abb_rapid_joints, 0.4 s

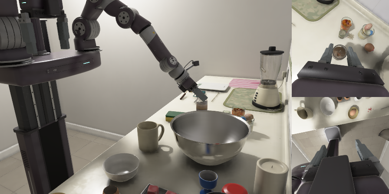R joints 12 2 0 124 0 53 -12, 340 -245 412, 0 0 -100, 0 -100 0, 94. L joints 11 34 79 32 -120 16 -44, 591 343 124, 60 35 -72, 51 -86 1, 45. Torso joints 930. Camera 875 -653 457, -49 82 -31, 87 50 -5
T_ROB_R: MoveAbsJ [11.6,1.8,0.2,124.5,-0.1,53.5,-11.6], vmax, fine, tool0;
T_ROB_R: g_MoveTo 94.0;
T_ROB_L: MoveAbsJ [10.7,34.1,79.5,32.0,-119.9,15.7,-44.0], vmax, fine, tool0;
T_ROB_L: g_MoveTo 45.4;
Set_torso [930.0];

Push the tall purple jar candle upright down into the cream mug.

T_ROB_R: MoveAbsJ [11.6,1.9,0.2,124.4,-0.1,53.5,-11.6], vmax, fine, tool0;
T_ROB_L: MoveAbsJ [10.6,27.1,76.7,40.7,-116.0,15.3,-48.0], vmax, fine, tool0;
T_ROB_L: g_MoveTo 29.7;
